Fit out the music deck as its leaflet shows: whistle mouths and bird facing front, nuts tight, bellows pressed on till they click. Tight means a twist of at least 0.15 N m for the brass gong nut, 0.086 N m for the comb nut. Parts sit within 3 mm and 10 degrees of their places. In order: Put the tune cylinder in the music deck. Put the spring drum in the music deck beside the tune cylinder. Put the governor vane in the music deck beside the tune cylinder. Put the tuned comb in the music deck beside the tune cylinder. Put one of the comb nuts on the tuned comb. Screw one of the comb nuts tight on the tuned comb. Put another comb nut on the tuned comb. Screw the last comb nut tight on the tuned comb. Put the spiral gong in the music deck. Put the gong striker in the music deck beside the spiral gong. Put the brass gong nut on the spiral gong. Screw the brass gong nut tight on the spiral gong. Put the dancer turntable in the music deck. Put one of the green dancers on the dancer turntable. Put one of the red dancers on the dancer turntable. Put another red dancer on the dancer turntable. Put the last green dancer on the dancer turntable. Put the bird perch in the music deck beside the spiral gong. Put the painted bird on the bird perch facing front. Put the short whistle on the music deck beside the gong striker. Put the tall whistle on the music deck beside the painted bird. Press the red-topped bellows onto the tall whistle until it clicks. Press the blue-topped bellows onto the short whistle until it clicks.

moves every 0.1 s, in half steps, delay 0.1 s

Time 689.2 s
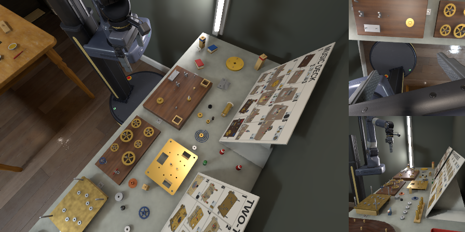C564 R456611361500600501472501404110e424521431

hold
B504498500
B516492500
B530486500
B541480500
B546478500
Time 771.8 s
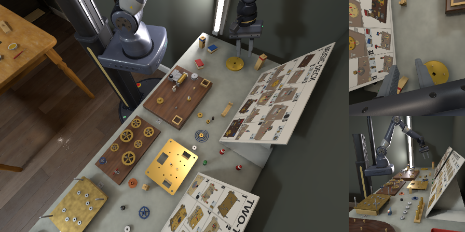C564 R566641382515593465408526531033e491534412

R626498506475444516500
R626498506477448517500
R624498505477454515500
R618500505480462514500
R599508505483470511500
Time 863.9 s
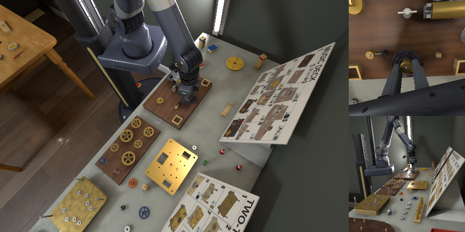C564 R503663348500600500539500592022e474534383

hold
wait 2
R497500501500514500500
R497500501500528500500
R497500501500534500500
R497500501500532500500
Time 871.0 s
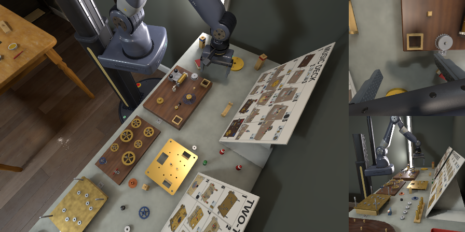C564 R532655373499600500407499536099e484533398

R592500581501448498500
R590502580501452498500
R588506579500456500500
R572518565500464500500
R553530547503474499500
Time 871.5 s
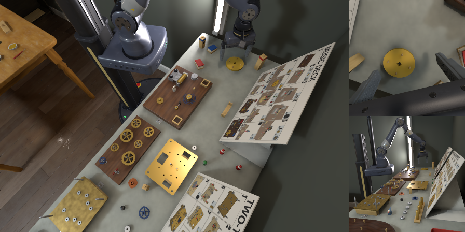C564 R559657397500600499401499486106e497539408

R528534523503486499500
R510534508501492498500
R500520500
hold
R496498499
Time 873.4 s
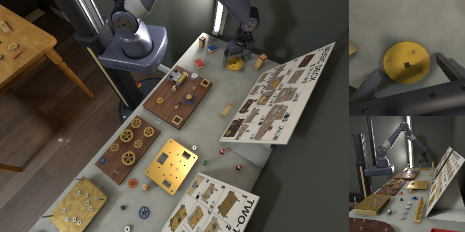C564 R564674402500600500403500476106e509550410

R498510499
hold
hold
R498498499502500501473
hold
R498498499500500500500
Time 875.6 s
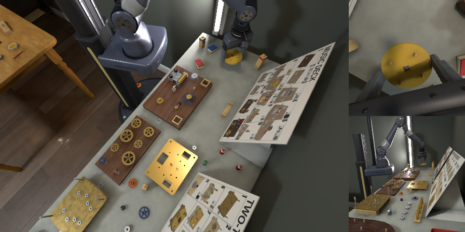C564 R554656396500600500405500467086e498539409

R395466438499482502500
R393482437499480502500
R390490436499478502500
R390496436499478502500
R390500436499478502500
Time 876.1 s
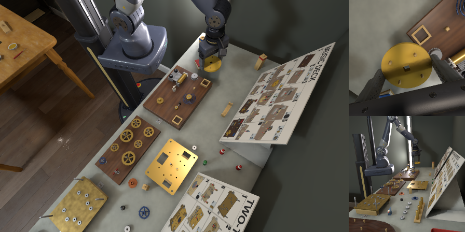C564 R526650380501600501413501450086e477528404

R390500436499478502500
R390500436497478501500
R390500436497478501500
R390500436499478502500
R390500436499480502500
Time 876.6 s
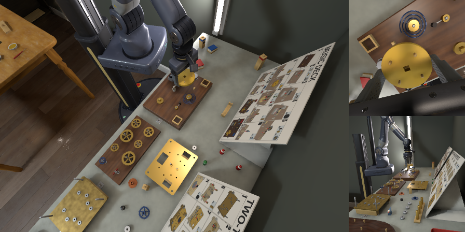C564 R499649365501600501424501435086e462524401

R393502437499482502500
R404508443499486504500
R419516453499490504500
R449530470497492501500
R476542485497494501500
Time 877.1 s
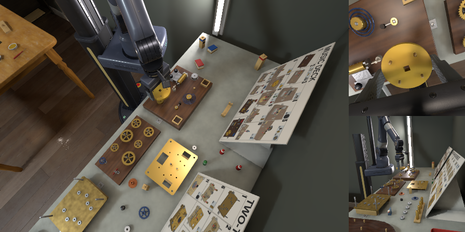C564 R472652349501600501435501424086e453524395

R491544495499496502500
R498538499
R500524500
hold
hold
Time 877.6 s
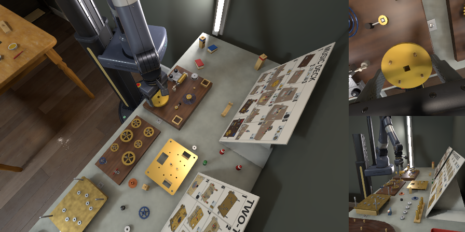C564 R470661348500600501437500423086e456528385

hold
hold
hold
R502500501
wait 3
R500502500
R500506500501498498500
R500508500
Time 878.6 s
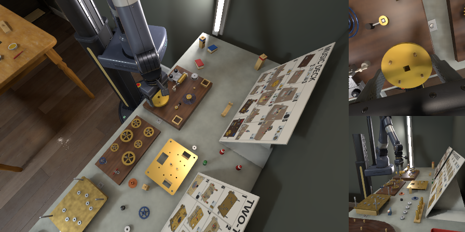C564 R470661348500600501437500423086e456528385

R499510502
R499510502
R500510500
R500510500
R500510500
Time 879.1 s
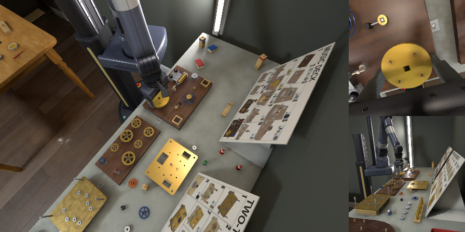C564 R470664348501600501437501422086e457529382

R500510500
R500508500
R500506500
hold
hold
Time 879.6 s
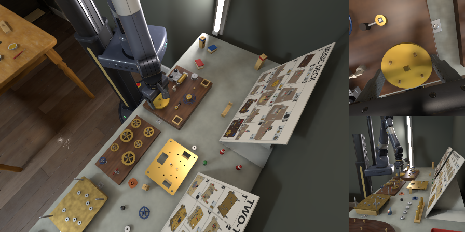C564 R470666348501600501437501422086e458531380

R500502500500500500514
R500502500500500500510
hold
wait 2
R499500502
hold
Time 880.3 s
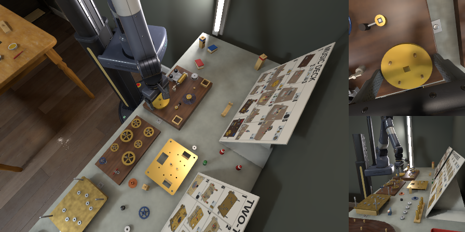C564 R470667348501600501437501422096e458531379

hold
hold
R500482500
R500462500
R506440500
R519428501500500500460
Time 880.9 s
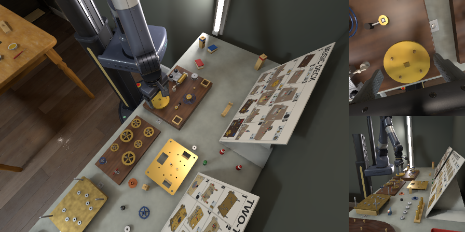C564 R470661348501600501437501422096e456529383

R549430501500500500460
R577444501500500500460
R603466500500500500460
R613490499500500500465
R603508500
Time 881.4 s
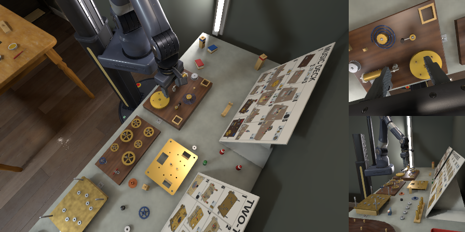C564 R489647348500600500437500422060e457525395

R579520499
R545528500
R517532500
R502522501
hold
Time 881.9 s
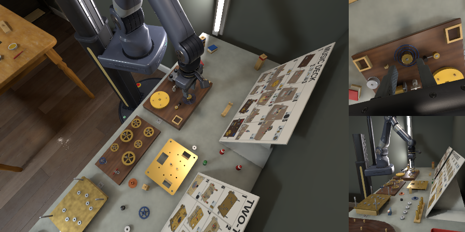C564 R504653348500600501437500422038e468529389

hold
hold
R499514502
R497528503
R497536501
R497536501
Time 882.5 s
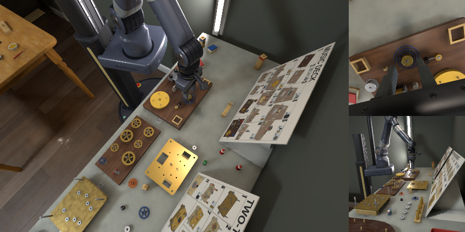C564 R503656348500600500437500422038e470531387

R499530502
R500518500
R500508500
hold
hold
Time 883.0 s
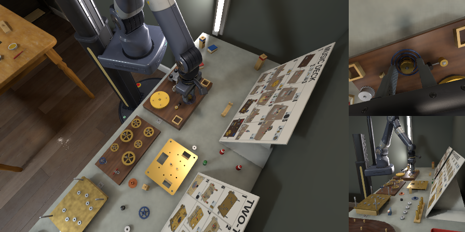C564 R503663348500600500437500422038e473533383

R499500502500500500474
hold
hold
R498498499
hold
hold
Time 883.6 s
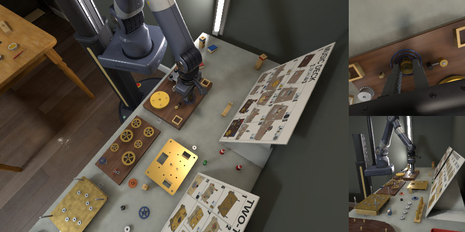C564 R503663348500600500437500422023e473533383

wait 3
R500498500500512500500
R500498500500524500500
R499498502500530500500
R499498502500528500500
R499498502500518500500
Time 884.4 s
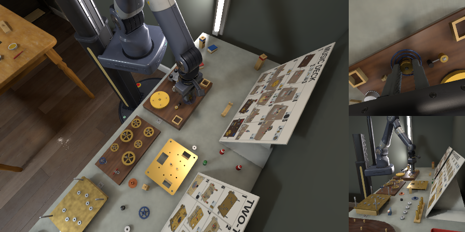C564 R503663348500600500426500433023e474534383

hold
hold
R500498500500514500500
R500498500500526500500
R500498500500520500500
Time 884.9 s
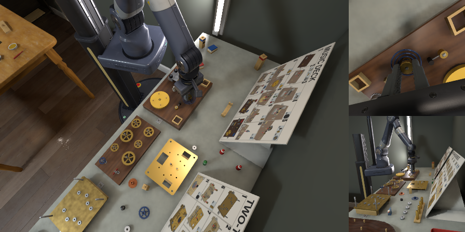C564 R503663348500600500419500442023e474534383

hold
hold
R499498502500514500500
R499498502501524498500
R499498502501518498500
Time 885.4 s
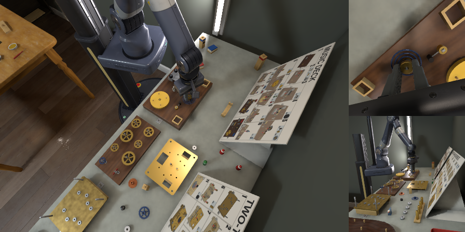C564 R503663348499600500413500450022e474534383

R500498500500506500500
hold
hold
R500498500500514500500
R500498500500524500500
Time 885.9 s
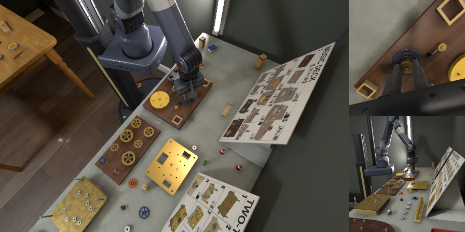C564 R503663348500600501409500459021e474534383

R499498502500520500500
hold
hold
R499498502500504500515
R499498502500504500511
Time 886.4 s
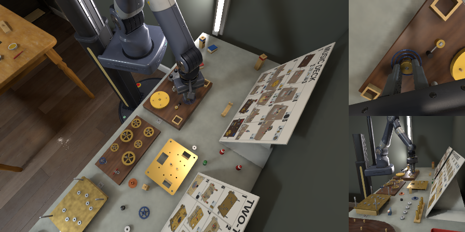C564 R503663348500600500405500468022e474534383

hold
hold
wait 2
R500482500
R500462496500500500494
R501450479500498500500
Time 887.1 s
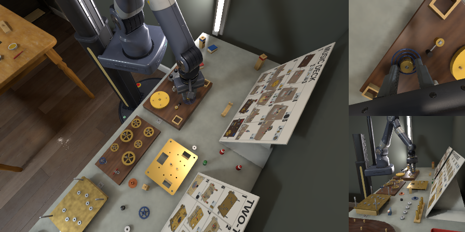C564 R503661348499600500405500469033e473533384

R506450455
R514464422500498500500
R519480392500496500500
R521492375500494500500
R522498372500494500500
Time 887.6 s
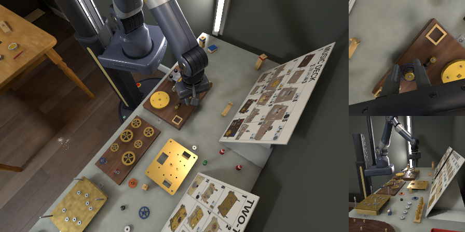C564 R506651332500600501406500467027e471534381

R522500372498494499500
R522500372498494499500
R522500372498494499500
R521502375498496499500
R517508396498496499500
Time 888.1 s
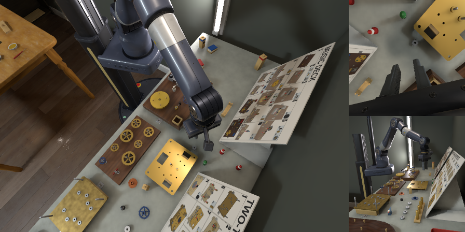C564 R512651296500600501408500461027e476551360

R515518418
R508526454
R503530482
R501518498
hold
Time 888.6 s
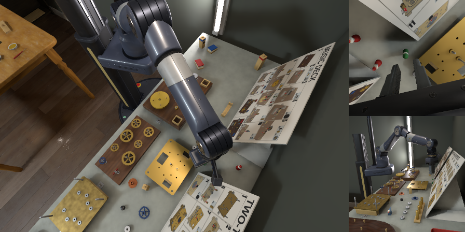C564 R515656278500600501409500460027e479568348

hold
hold
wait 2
R499498504
hold
hold
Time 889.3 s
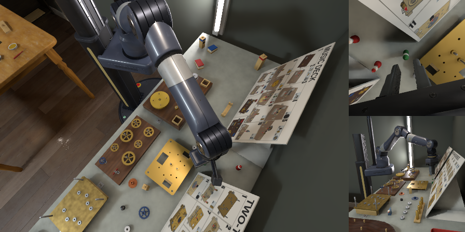C564 R515657278500600500409500460027e479568348

hold
R499514502
R501534503
R504550501
R504554501
R502554501
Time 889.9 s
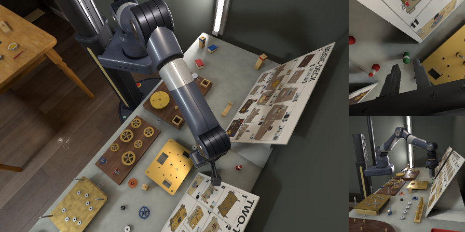C564 R515662278500600500408500460027e480571347

R499550502
R497536501
R497524501
R499510502
R499502502
